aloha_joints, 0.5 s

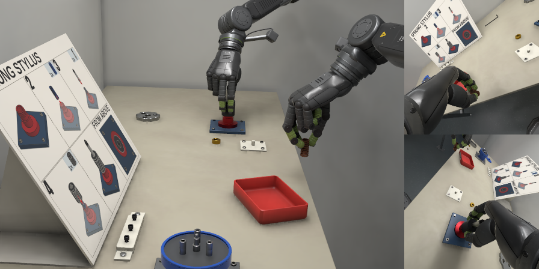R joints 83 49 -104 84 116 -41 -50, 506 -201 62, 0 0 -100, 36 93 0, 26, tips 14 25 124, 24 66 125, 6 66 125, -10 42 56, -22 42 51. L joints 65 47 -85 126 32 -82 81, 413 142 91, 0 0 -100, -100 0 0, 7, tips 15 -35 124, 24 -56 125, 6 -59 125, -10 -43 56, -22 -42 51. Torso joints 366. Base. Camera 730 1066 427, -12 -94 -33, -99 11 3
[1.138, 0.820, -1.481, 2.197, 0.558, -1.436, 1.411, 0.08, 0.015, -0.035, 0.124, 0.024, -0.056, 0.125, 0.006, -0.059, 0.125, -0.010, -0.043, 0.056, -0.022, -0.042, 0.051, 1.447, 0.849, -1.822, 1.466, 2.030, -0.711, -0.868, 0.27, 0.014, 0.025, 0.124, 0.024, 0.066, 0.125, 0.006, 0.066, 0.125, -0.010, 0.042, 0.056, -0.022, 0.042, 0.051, 0.366, 0.000, 0.000, 0.000]

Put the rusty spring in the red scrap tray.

[1.133, 0.819, -1.485, 2.193, 0.550, -1.432, 1.413, 0.00, 0.015, -0.044, 0.121, 0.023, -0.053, 0.124, 0.006, -0.053, 0.122, -0.010, -0.043, 0.056, -0.022, -0.042, 0.051, 1.595, 0.875, -2.064, 1.698, 1.294, -0.467, 0.345, 0.11, 0.016, 0.043, 0.119, 0.022, 0.055, 0.122, 0.006, 0.056, 0.122, -0.010, 0.042, 0.057, -0.021, 0.041, 0.051, 0.369, 0.000, 0.000, 0.000]
